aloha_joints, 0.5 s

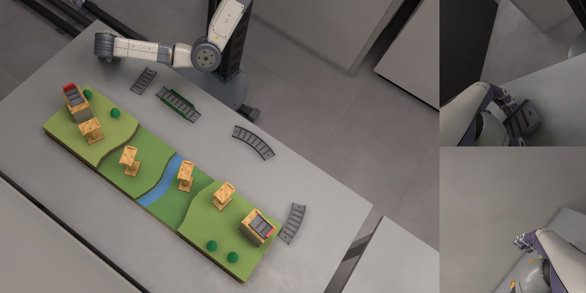R joints 40 40 -49 141 9 -61 148, 483 -15 1172, 37 93 -4, 90 -37 -22, 96, tips 15 -12 123, 21 106 124, 4 106 125, -13 107 122, -28 104 102. L joints 39 7 -57 74 75 -80 -97, 447 -88 791, 15 -22 -96, 76 65 -3, 39, tips 16 -20 124, 24 -74 125, 6 -74 125, -10 -40 61, -21 -39 55. Torso joints 737. Base. Camera 889 782 2033, -34 -24 -91, -70 71 8
[0.684, 0.122, -0.993, 1.299, 1.301, -1.392, -1.692, 0.41, 0.016, -0.020, 0.124, 0.024, -0.074, 0.125, 0.006, -0.074, 0.125, -0.010, -0.040, 0.061, -0.021, -0.039, 0.055, 0.690, 0.704, -0.849, 2.465, 0.152, -1.064, 2.583, 1.00, 0.015, -0.012, 0.123, 0.021, 0.106, 0.124, 0.004, 0.106, 0.125, -0.013, 0.107, 0.122, -0.028, 0.104, 0.102, 0.737, 0.000, 0.000, 0.000]

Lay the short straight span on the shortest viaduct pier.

[0.648, 0.255, -0.851, 1.531, 1.248, -1.290, -1.376, 0.25, 0.016, -0.031, 0.122, 0.023, -0.068, 0.124, 0.007, -0.067, 0.123, -0.009, -0.041, 0.057, -0.021, -0.040, 0.052, 0.690, 0.704, -0.849, 2.466, 0.152, -1.064, 2.583, 1.00, 0.015, -0.012, 0.123, 0.021, 0.106, 0.124, 0.004, 0.106, 0.125, -0.013, 0.107, 0.122, -0.028, 0.104, 0.102, 0.737, 0.000, 0.000, 0.000]
